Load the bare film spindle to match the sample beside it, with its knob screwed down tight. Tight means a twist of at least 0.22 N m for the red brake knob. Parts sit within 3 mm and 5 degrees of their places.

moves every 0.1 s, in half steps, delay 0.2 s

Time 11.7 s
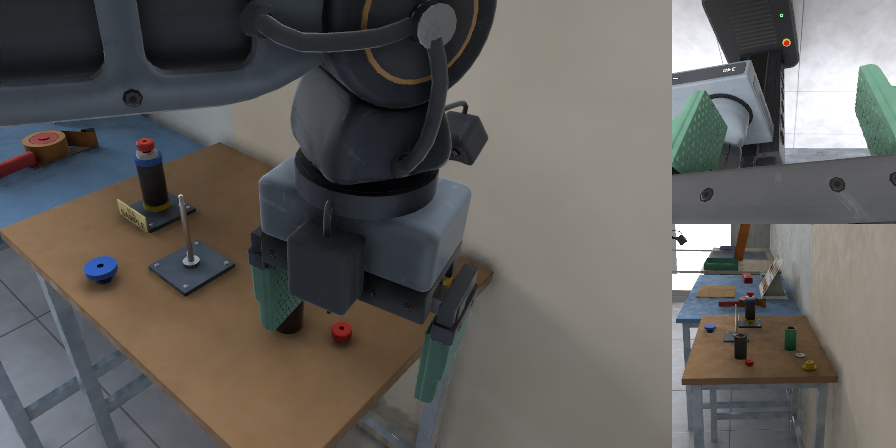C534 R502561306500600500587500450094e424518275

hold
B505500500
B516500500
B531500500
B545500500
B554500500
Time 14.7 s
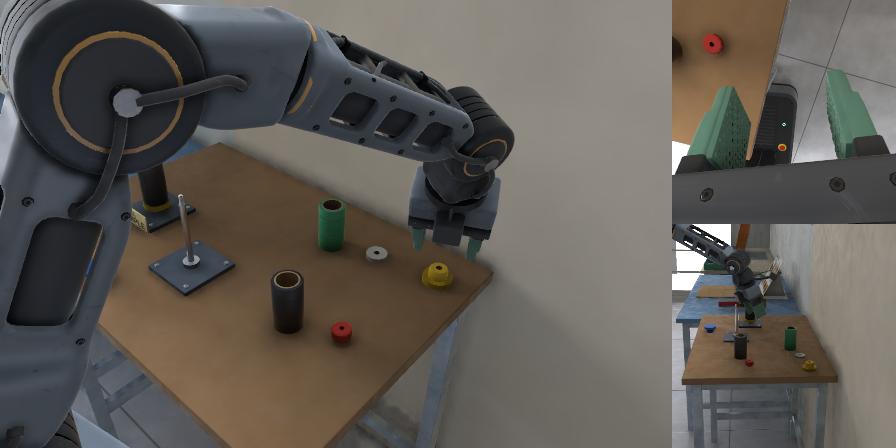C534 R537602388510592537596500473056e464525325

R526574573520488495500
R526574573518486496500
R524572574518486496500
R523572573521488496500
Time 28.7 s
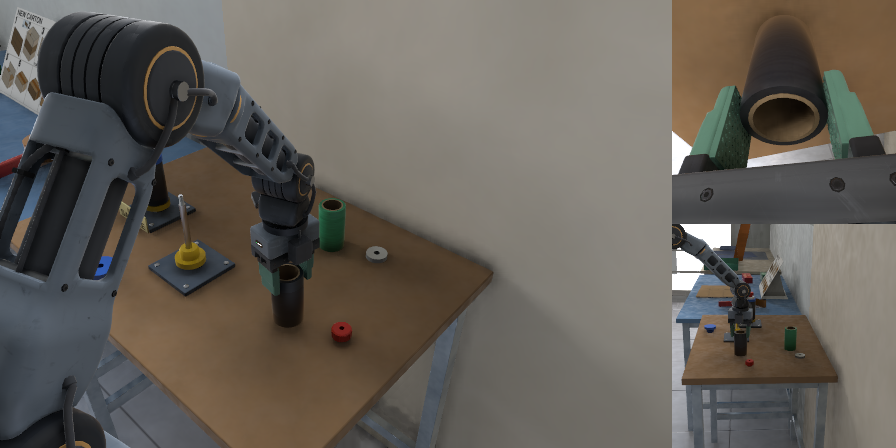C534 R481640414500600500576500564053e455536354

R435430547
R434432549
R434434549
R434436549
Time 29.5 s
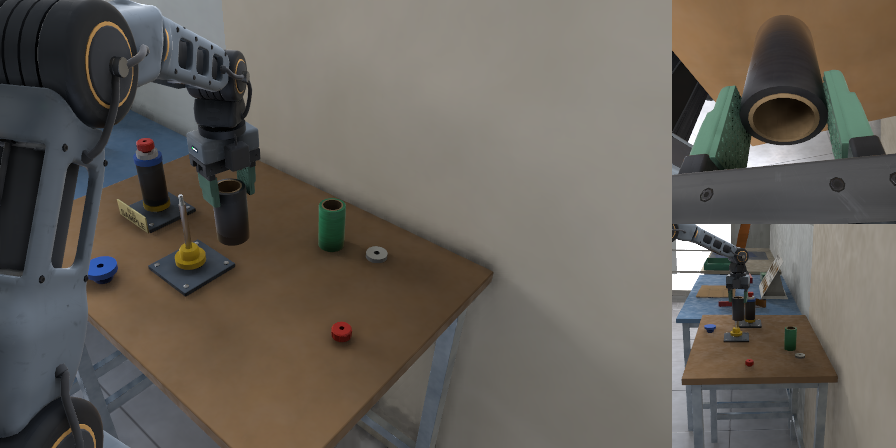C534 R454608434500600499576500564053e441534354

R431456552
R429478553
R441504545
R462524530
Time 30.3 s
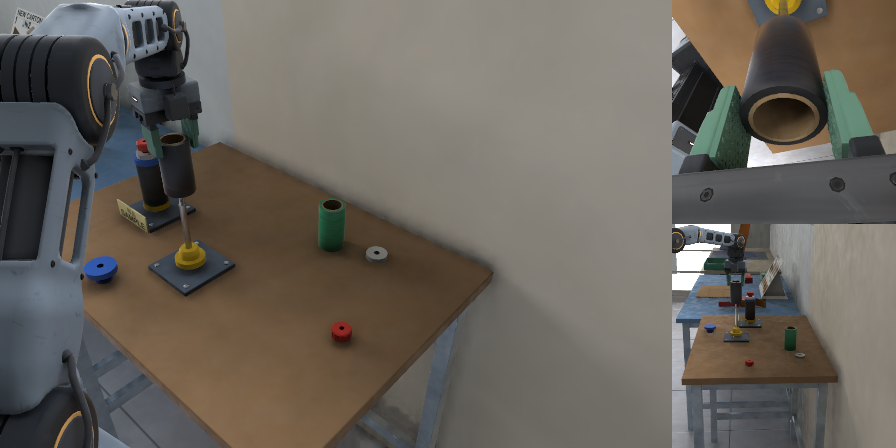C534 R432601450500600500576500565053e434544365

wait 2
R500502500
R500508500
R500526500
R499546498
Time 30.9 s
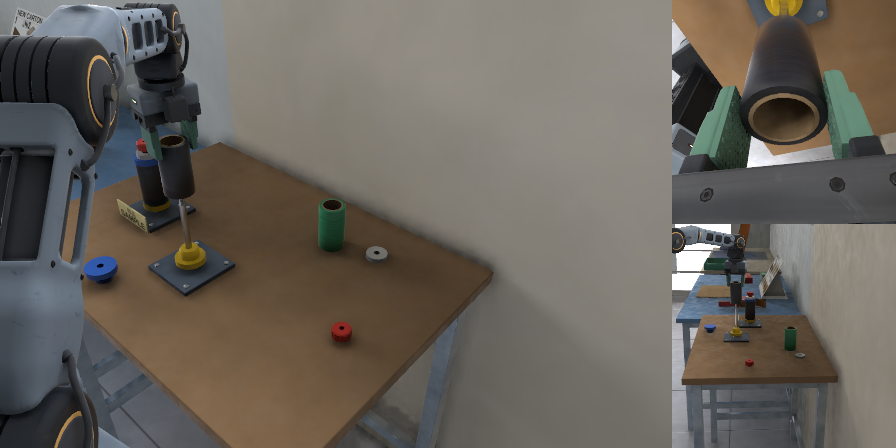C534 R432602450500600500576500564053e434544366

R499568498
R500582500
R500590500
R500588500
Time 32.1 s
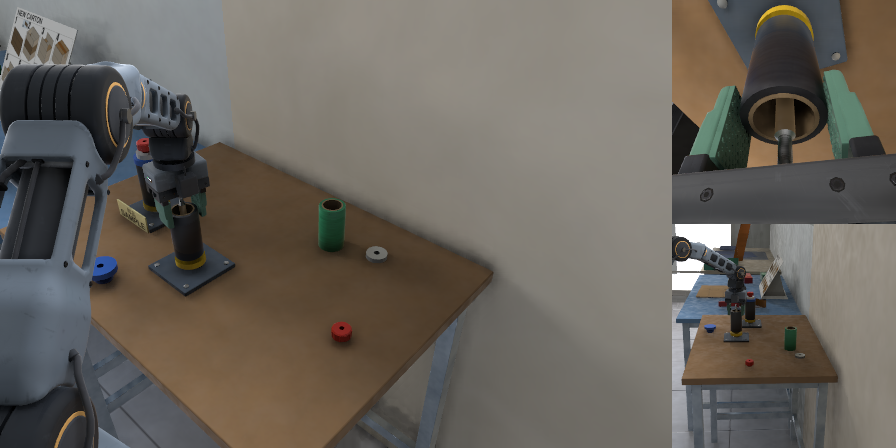C534 R431636450500600500576500564053e433553372

hold
hold
R500502500500500500524
hold
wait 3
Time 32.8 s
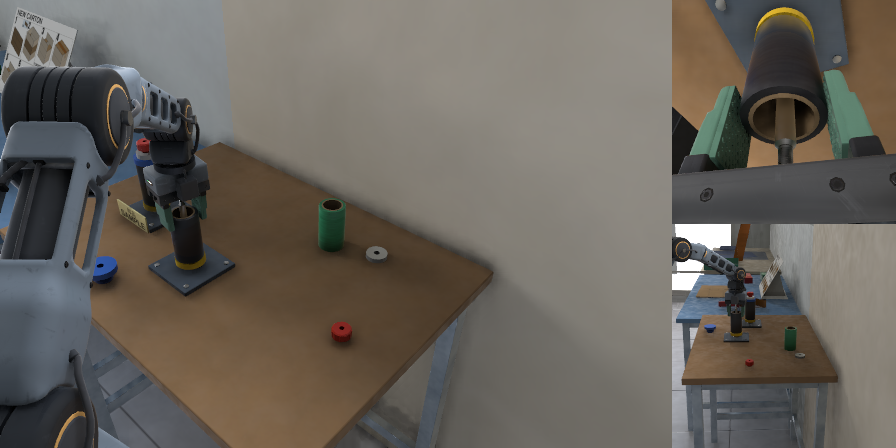C534 R431637450500600500576500564057e433553372

hold
hold
hold
R502488499
R500470500
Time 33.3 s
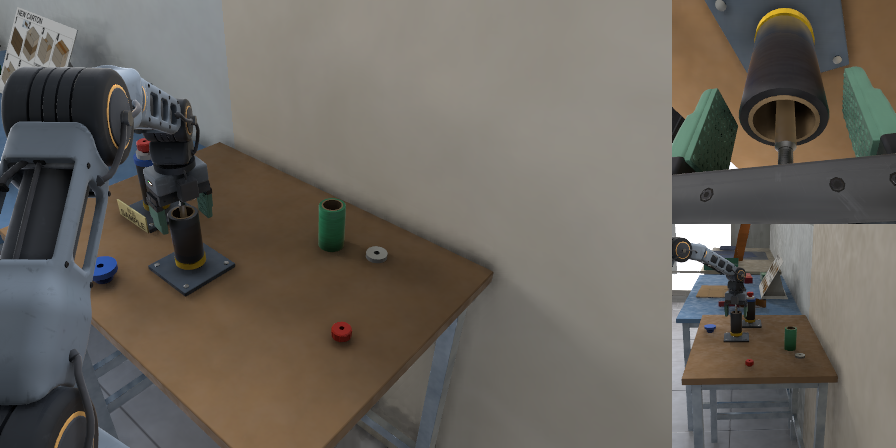C534 R431637450500600500576500564077e433553372

R487456510
R464454526
R441478538
R423516540
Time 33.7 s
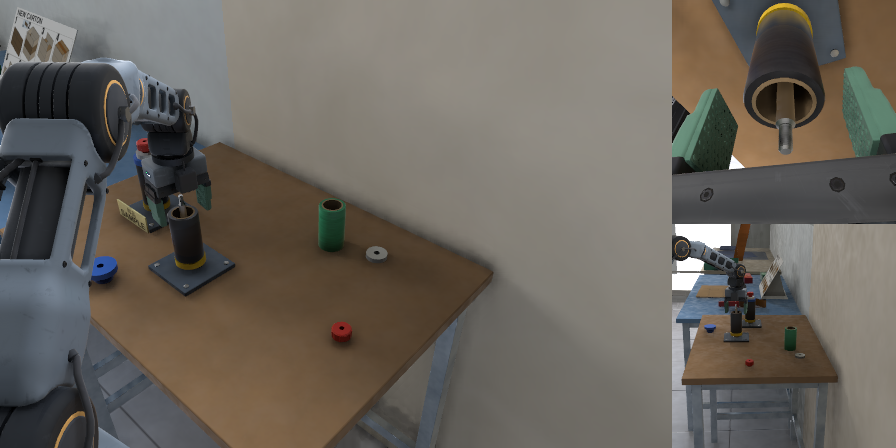C534 R430631451500600500577500564077e432553372

R416548520
R415558491
R419558463
R425554450
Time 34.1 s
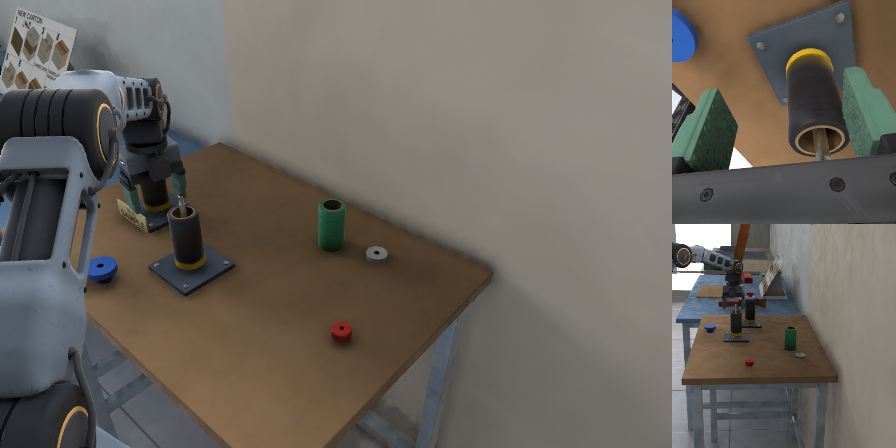C534 R416633457500600499576500565077e426561376

R432552446
R437548447
R450538456
R464526468
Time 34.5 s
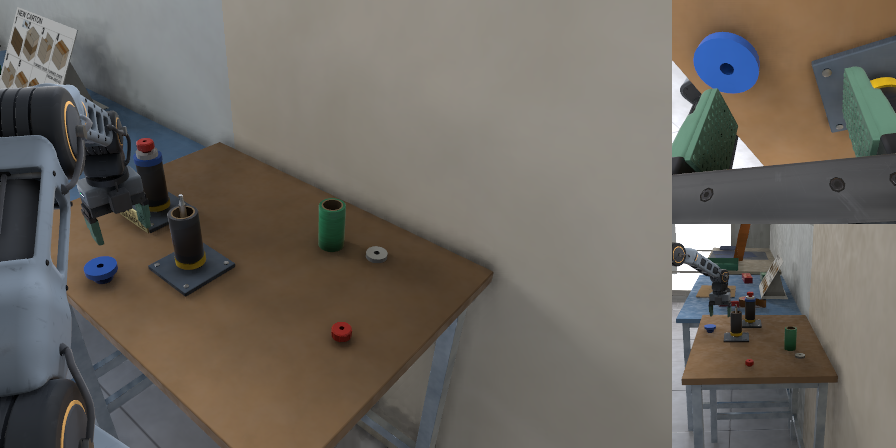C534 R398647446500600500576500564077e417559373

R480514482
hold
R499502498
R500500500
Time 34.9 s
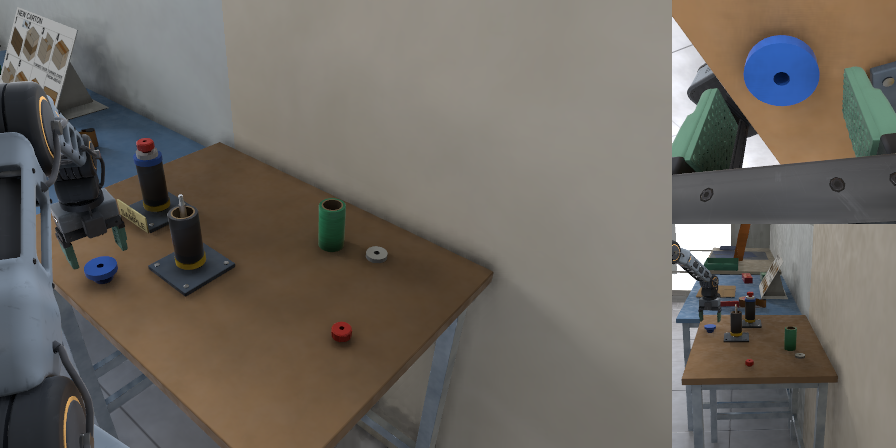C534 R391651441500600500576500564077e414558372

hold
R500506500
R501520502
R501530502
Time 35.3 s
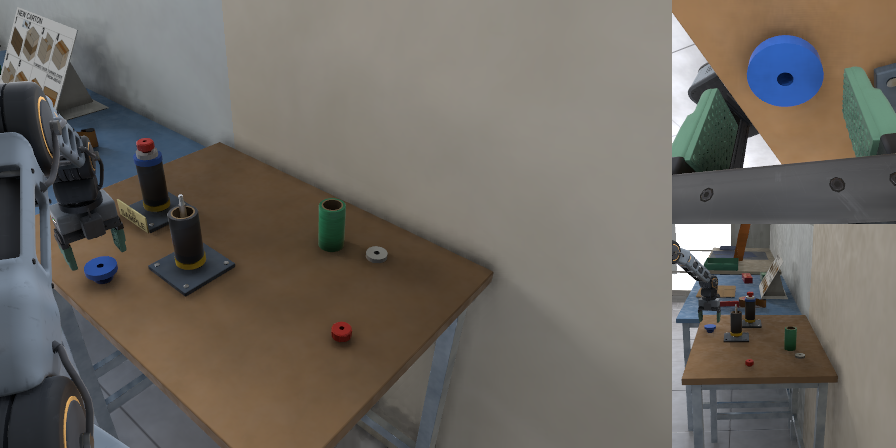C534 R391652441500600500576500564077e414558372

R503536501
R502532499
R502524499
R500512500
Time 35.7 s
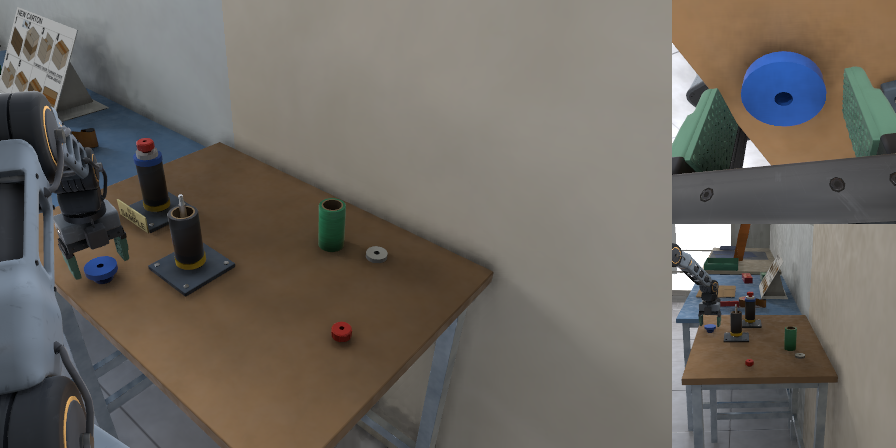C534 R392659441500600500576500564077e413562374

R500504500
hold
hold
R500500500500500500460
R500500500500500500460
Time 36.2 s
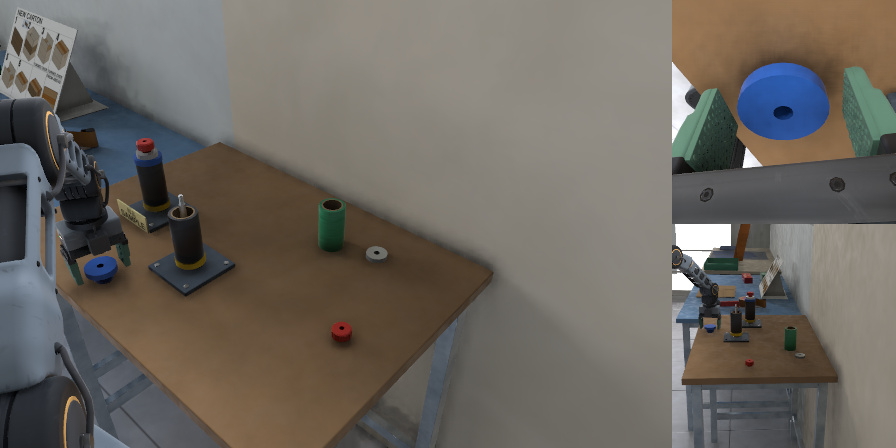C534 R392660441500600500576500564077e413563374

R500500500500500500460
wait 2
R500500500501500502460
R500500500501500502460
R502500499500500500490
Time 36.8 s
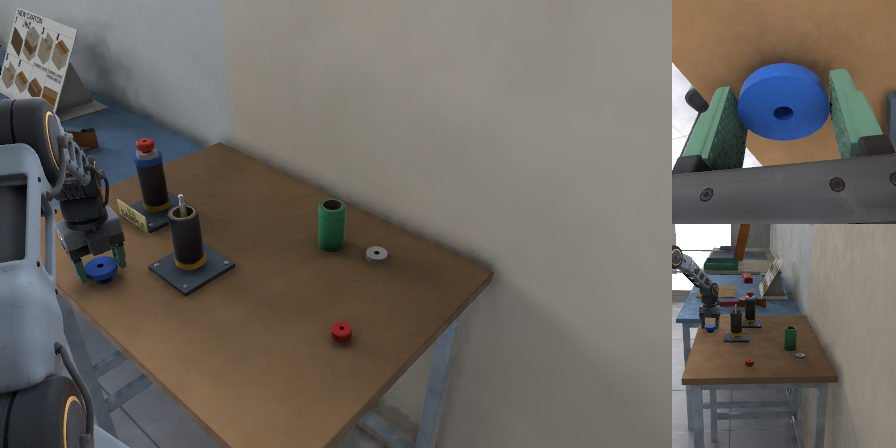C534 R391660441500600500576500565056e413563374

R502490499500500500490
R500474500500500500490
R505450501
R515428502
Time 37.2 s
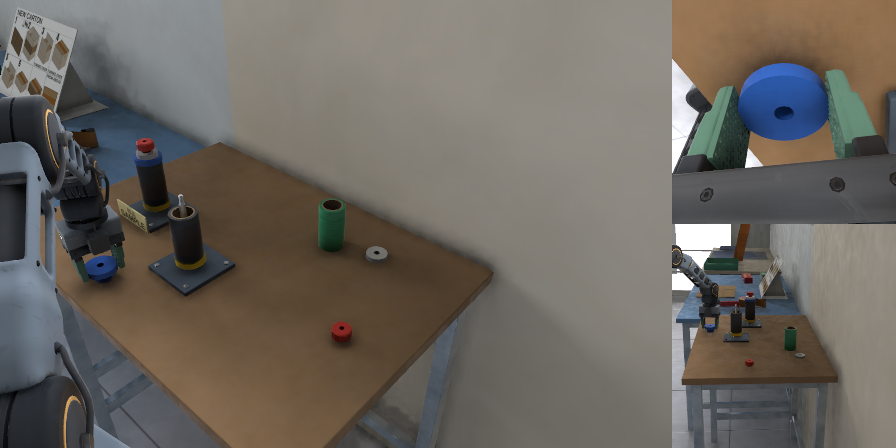C534 R392658441499600500576500564055e414561373

R529414506
R540410508
R546412510
R548414510
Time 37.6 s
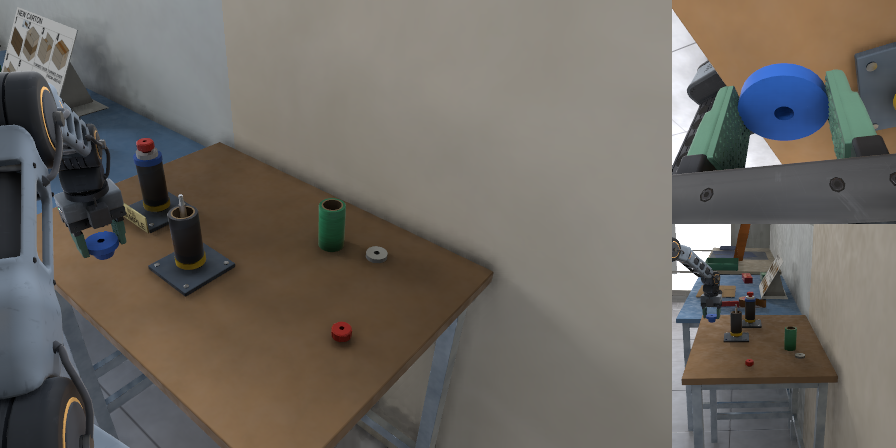C534 R397642442499600500576500565055e418552369

R551416511
R558420514
R566430516
R574440518
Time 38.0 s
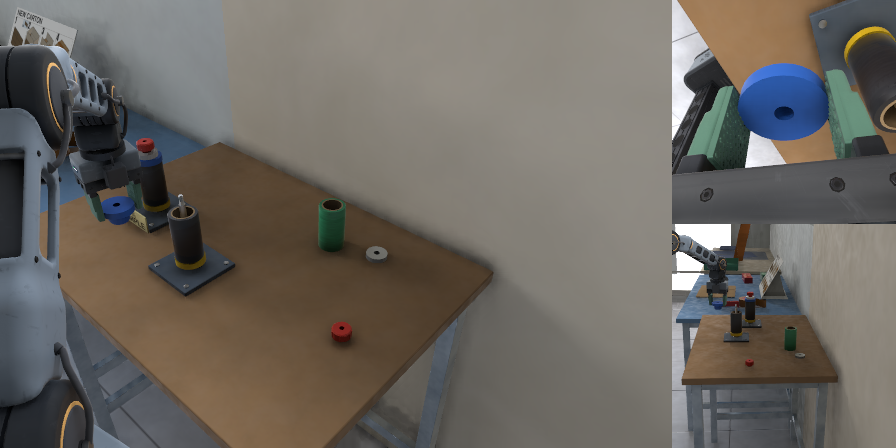C534 R406626444499600500576500565055e422547366

R581456518
R583478517
R570498516
R549512512
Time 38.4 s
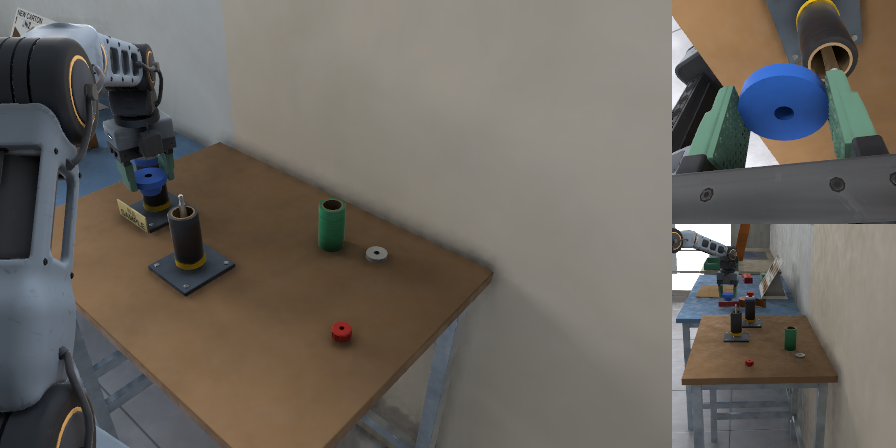C534 R422615448499600500576500565055e429545365

R527512507
R511508503
hold
hold
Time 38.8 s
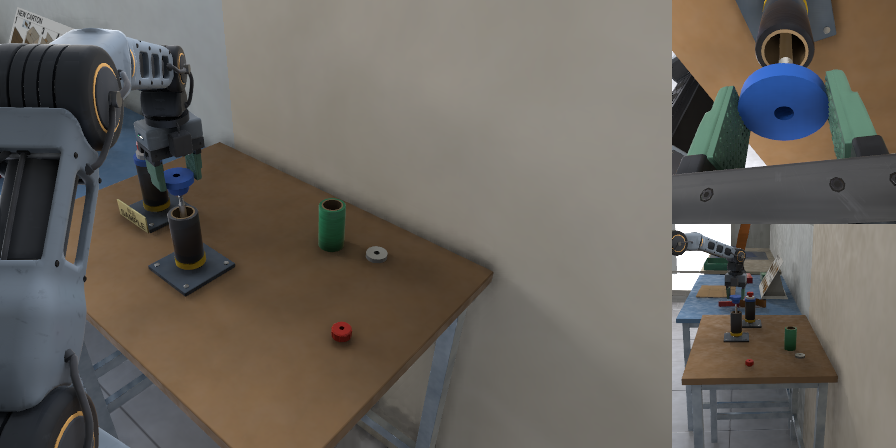C534 R431616450499600500576500565055e434547367

hold
R499502498
R499506498
R500516500
R500524500
R502528499
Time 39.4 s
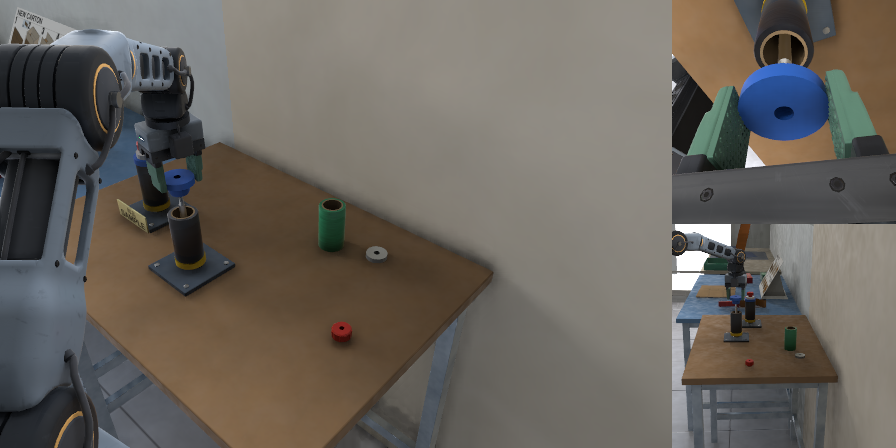C534 R431617450500600500576500565055e434547368

R500530500
R500532500
R500536500
R500536500
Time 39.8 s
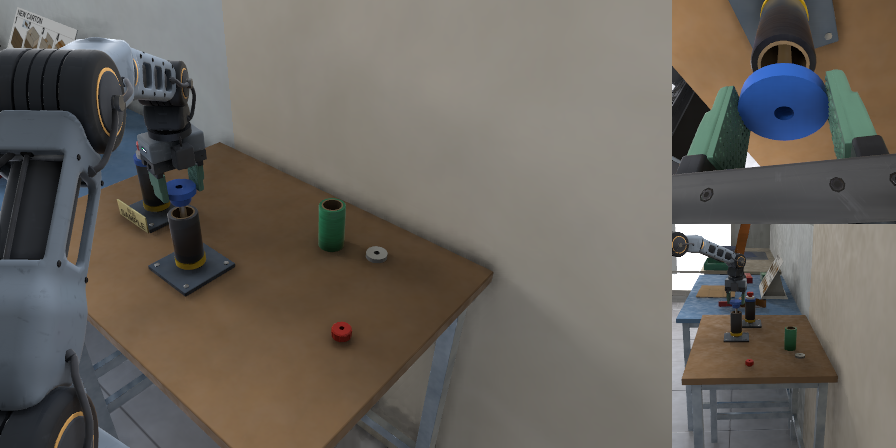C534 R431624450500600500576500564055e434549369

R500534500
R500526500
R502518499
R502508499
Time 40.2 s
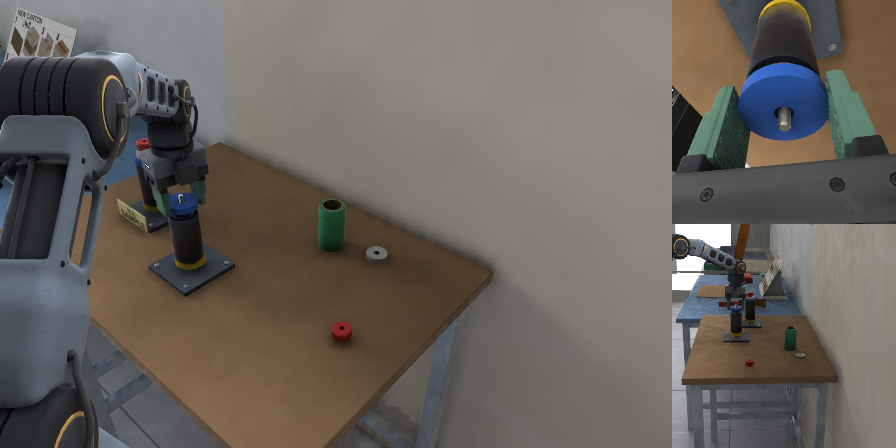C534 R431630450500600500576500565055e434551371

hold
hold
R500502500500500500514
R500502500500500500513
hold
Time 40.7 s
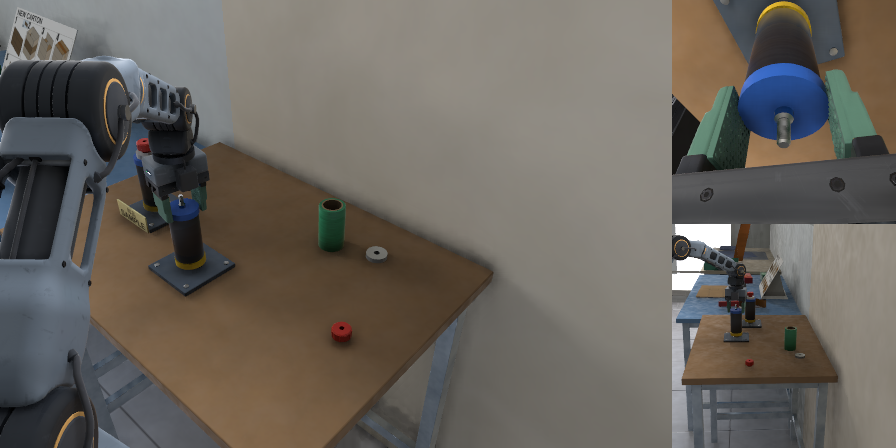C534 R431632450500600500576500565055e434551371

hold
hold
hold
R500488500
R500470500
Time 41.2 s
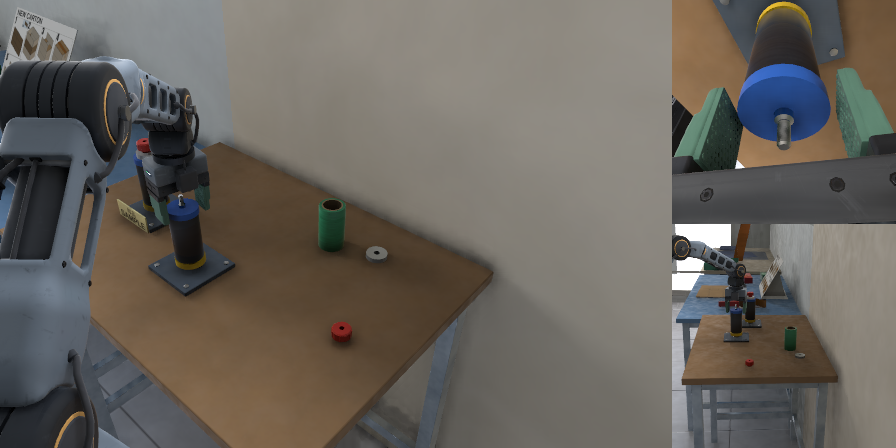C534 R431633450500600500576500565068e434552371

R517458497504502502500
R547458493508510505500
R576476487512516509500
R593504483513518511500
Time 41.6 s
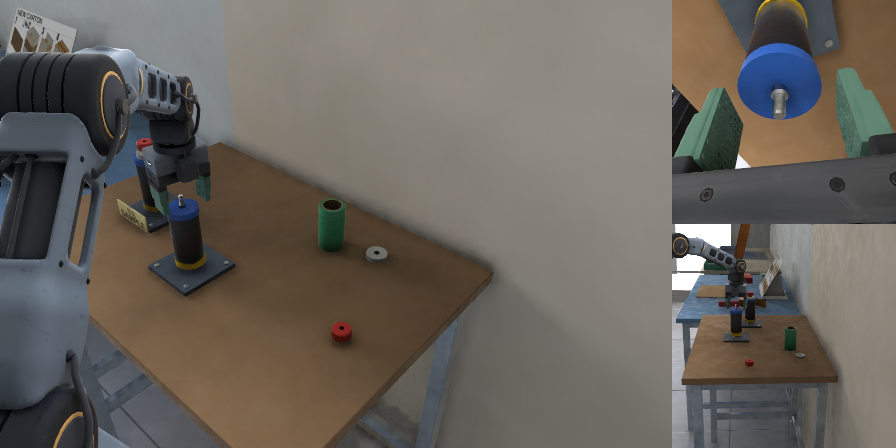C534 R436626449498600503578500562068e436547368

R596528481516520511500
R599536482516522511500
R599536482518522510500
R600536484519522507500
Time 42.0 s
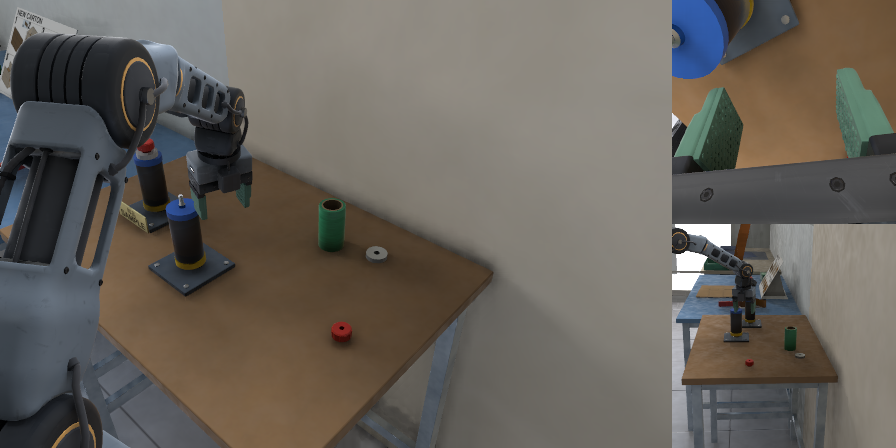C534 R453628446492599513585500552068e443544364

R597538486519522507500
R599538489519522507500
R599538498519522507500
R601538509520522506500
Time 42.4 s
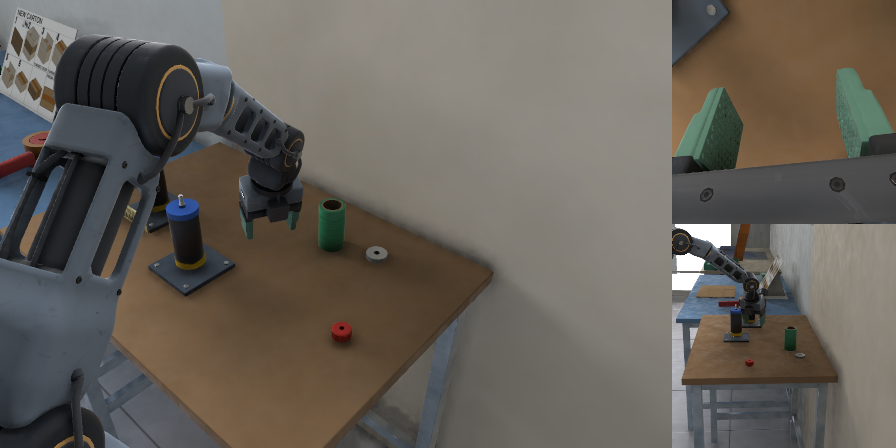C534 R476637443488595530593500536068e456544362

R601538520521522504500
R599536529521522504500
R597534537521522504500
R594534543520520502500
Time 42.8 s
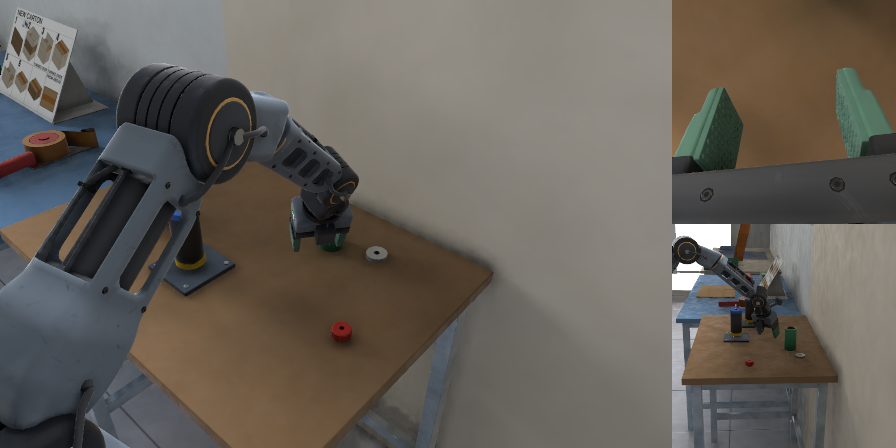C534 R497645447490589545598500520068e468553364

R591534545520520502500
R582532542519518500500
R567524534514516501500
R546516526512512500500
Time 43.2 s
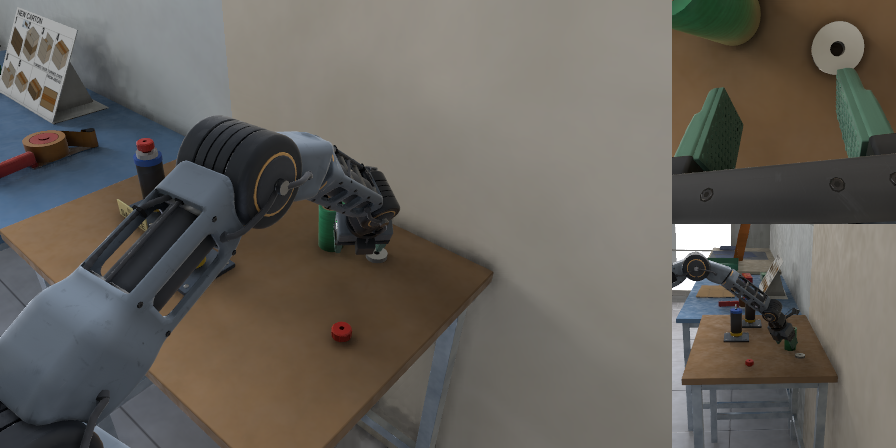C534 R517652455496582557600500506068e477568367

R525508515
R509502506
hold
hold
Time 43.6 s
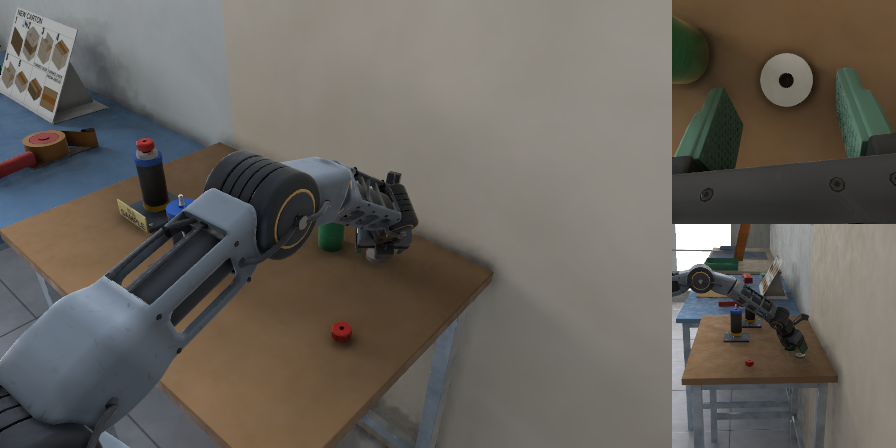C534 R523655459499579561600500501068e480575368

hold
hold
R499500503
hold
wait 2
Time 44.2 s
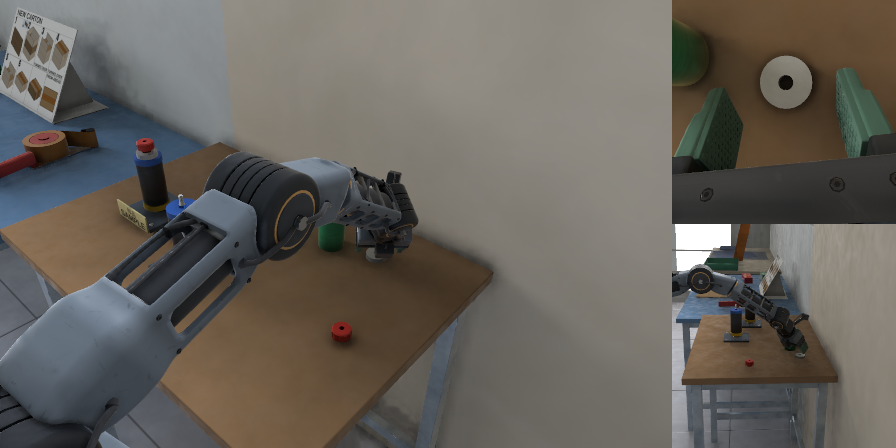C534 R523655459499579562600500501068e480575368

R500510507500500500495
R499522517
R499530522
R500528523500502500505
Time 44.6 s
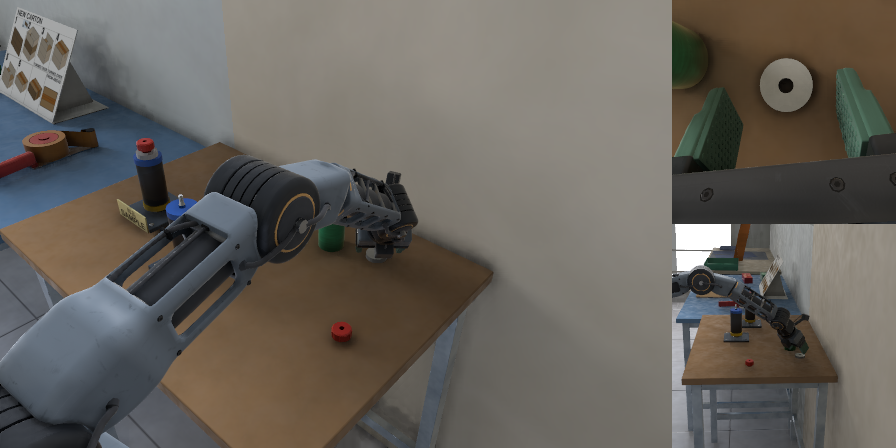C534 R523656460499579561600500501068e480576368

R500522519502502499514
R499516514
R501508506500500500500
hold
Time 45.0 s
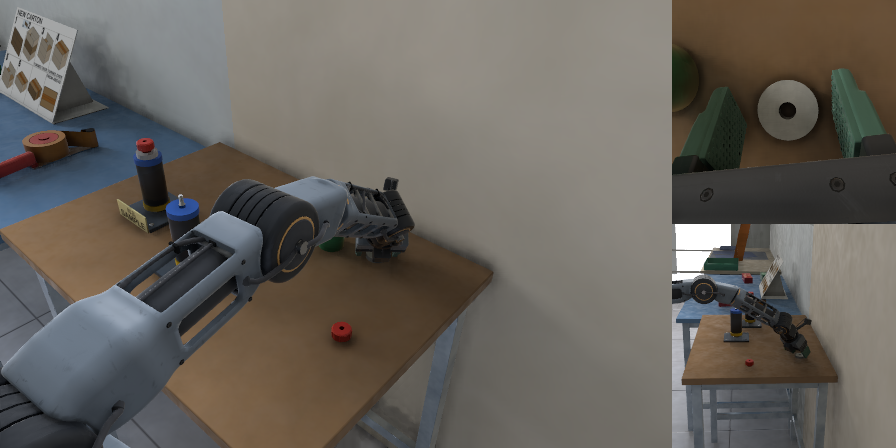C534 R523662465500579562600500500063e480586371

R500500500500500500490
hold
hold
hold
hold
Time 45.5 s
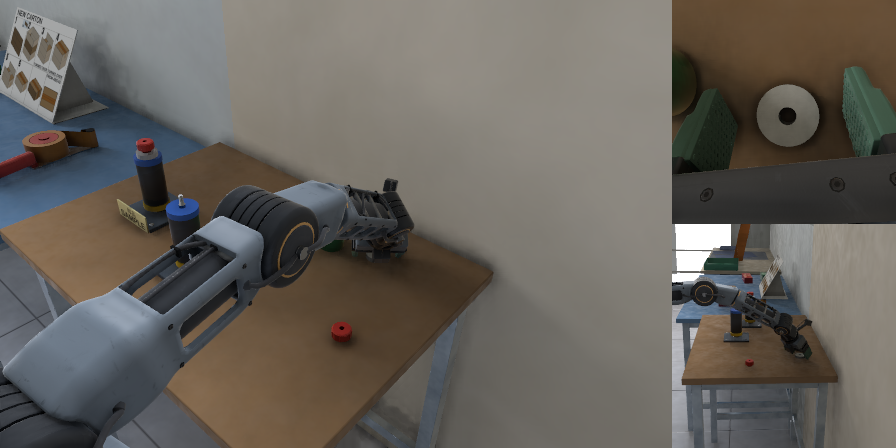C534 R523662465500579562600500500077e480587371

hold
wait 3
R502500499
hold
hold
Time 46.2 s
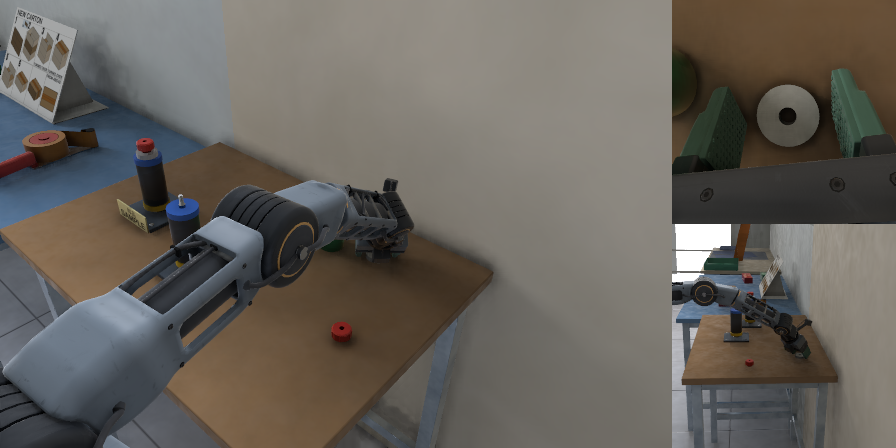C534 R523662465500579562600500500062e480587371

hold
R500500500500500500460
R500500500500500500460
R500500500500500500460
R500500500500500500460
R500500500500500500460
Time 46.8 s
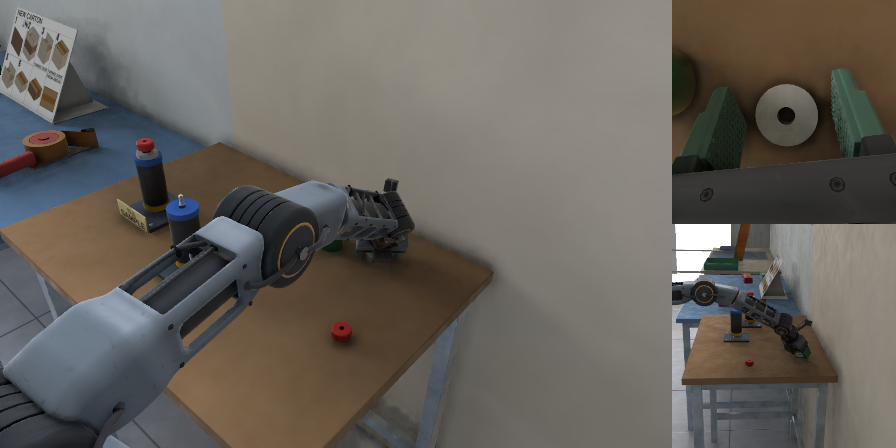C534 R523662465500579562600500500055e480587371

R500500500500500500460
R500500500500500500490
R500500500500500500490
R500490500500500500490
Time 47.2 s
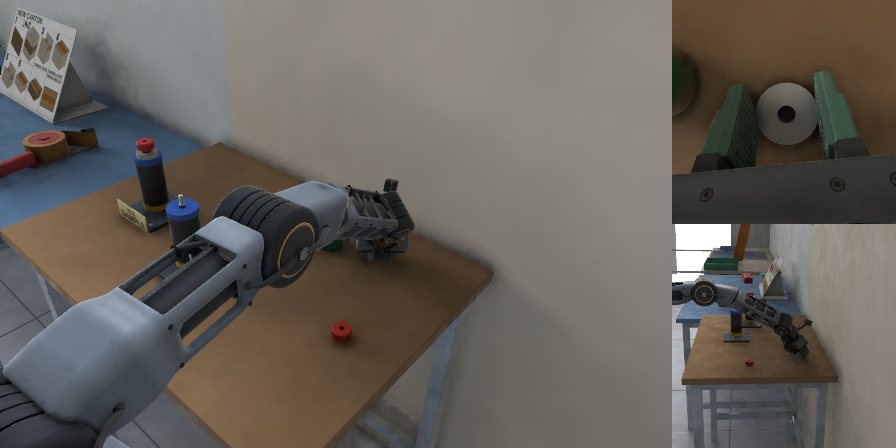C534 R523662465500579562600500500041e480587371

R500472500
R492446495500498500500
R477424486500492500500
R461414475500488500500
R449416466500484500500
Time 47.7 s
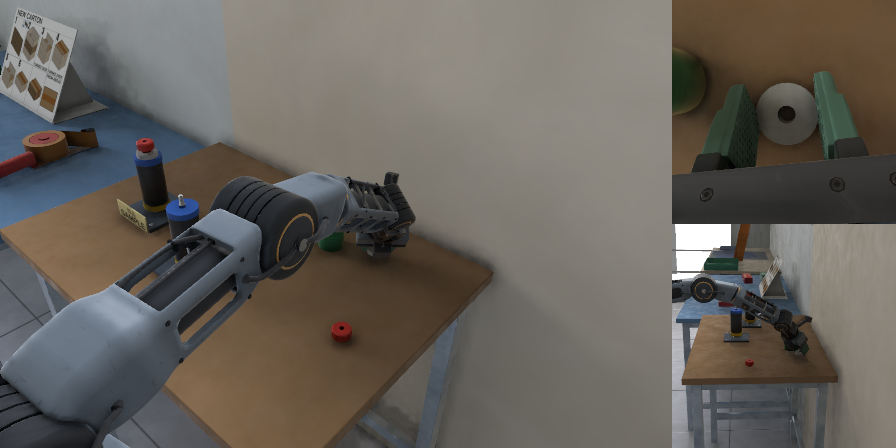C534 R523657465500579562600500501041e479582370

R440420459498482501500
R439422457498480501500
R435424458498480501500
R428428462500480500500
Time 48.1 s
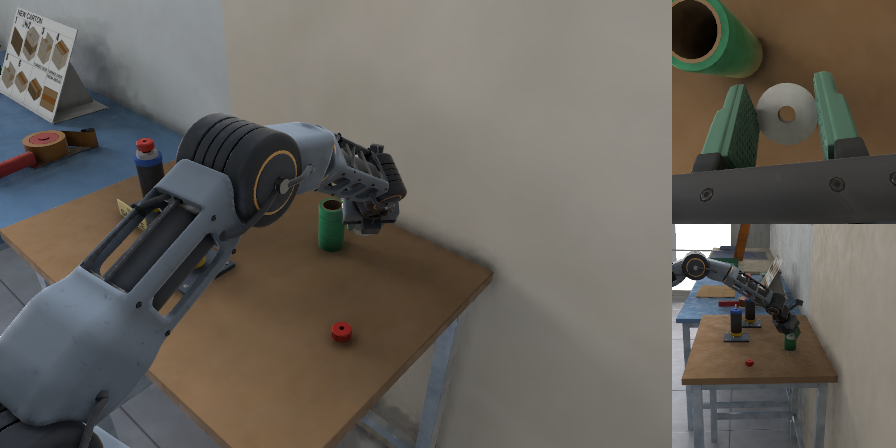C534 R512637457493579561599500512041e473556363

R419438470500478500500
R408448476498478501500
R402462485498478501500
R395472493498478501500
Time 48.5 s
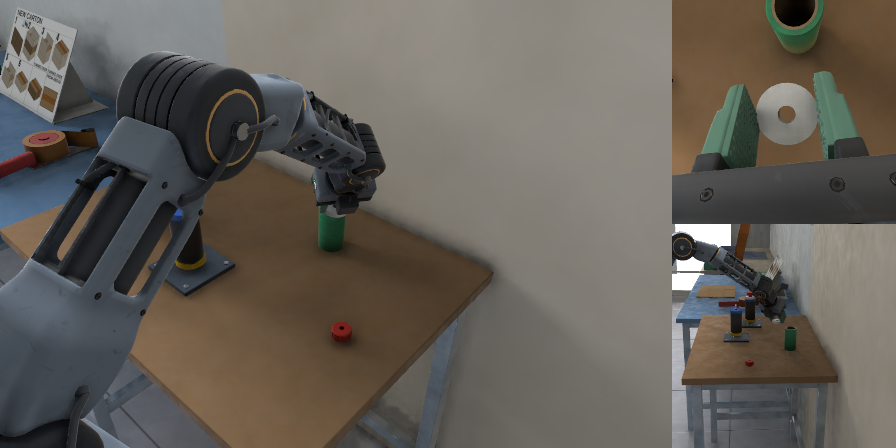C534 R498624450485578560597499525041e467544357

R392482503500478500500
R393490509501480502500
R394494511499482503500
R394494511498482501500
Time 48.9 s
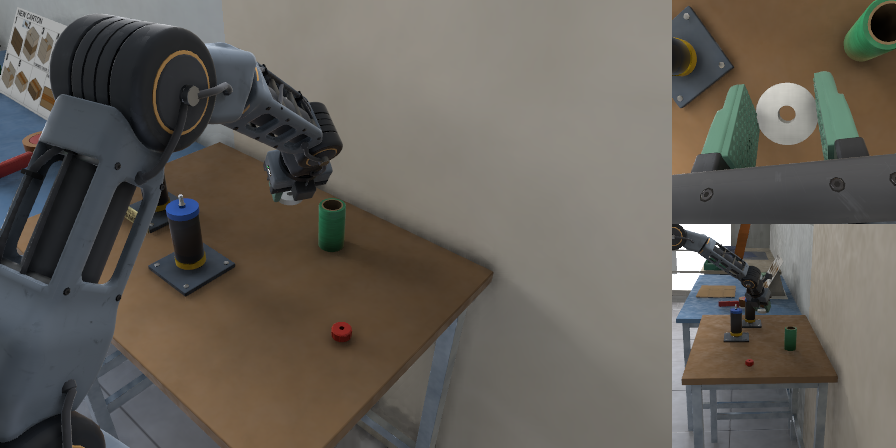C534 R477618448476579557592499539041e457537353

R391494510500480500500
R390494511500480500500
R394496511500482500500
R402500508500482500500
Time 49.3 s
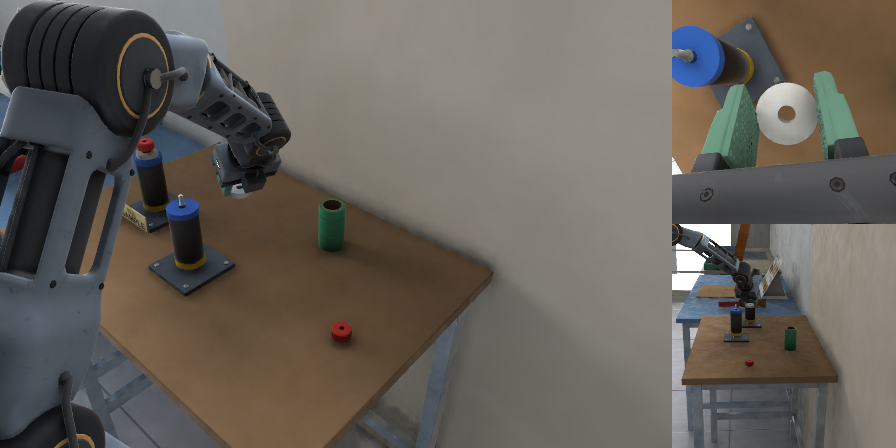C534 R454616450469579553586500551041e449535353

R419506505501484502500
R444512504501488502500
R469512503500492500500
R488506500500496500500
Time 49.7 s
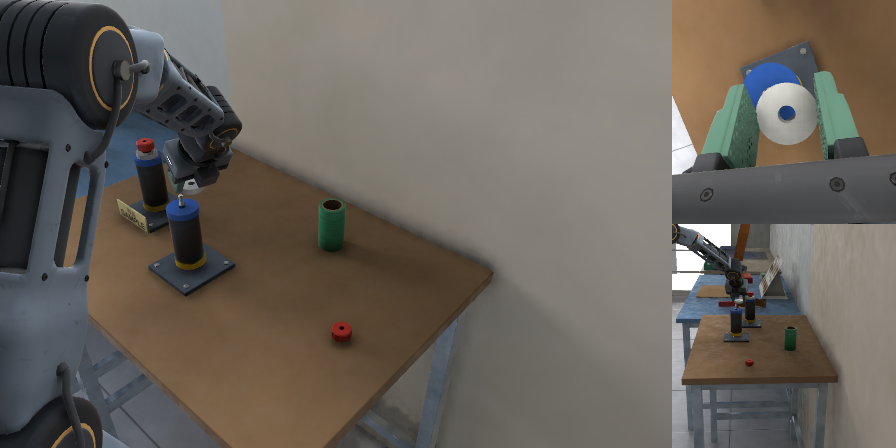C534 R432617452461579548578500562041e442535356

hold
R500500500
hold
R500502500
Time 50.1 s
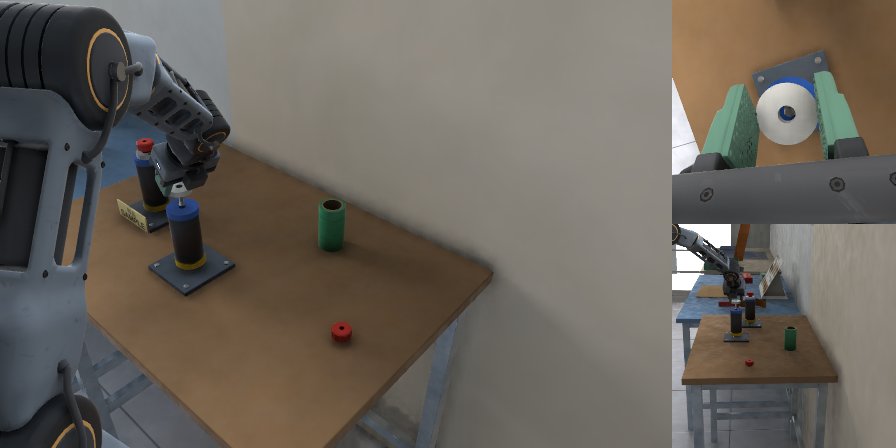C534 R430618452460579547576500564041e441535356

R501504497
R501512497
R502520499
R500526500
R500528500
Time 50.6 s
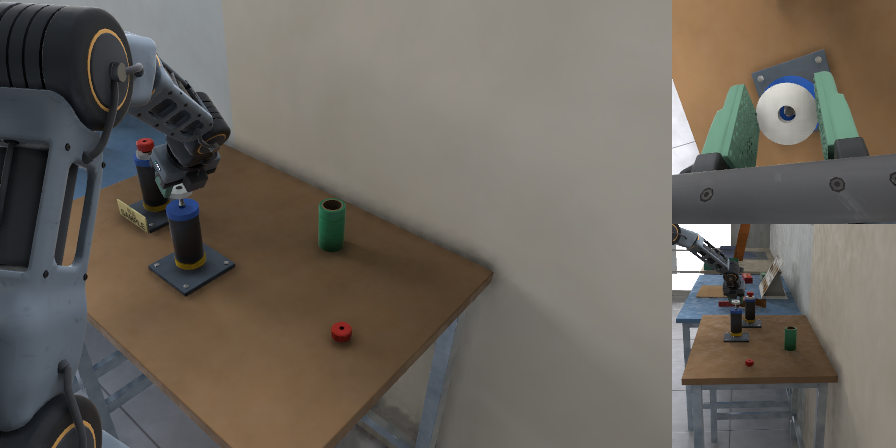C534 R430619452460579547576500565041e441536356

R500524500
R500520500
R500514500
hold
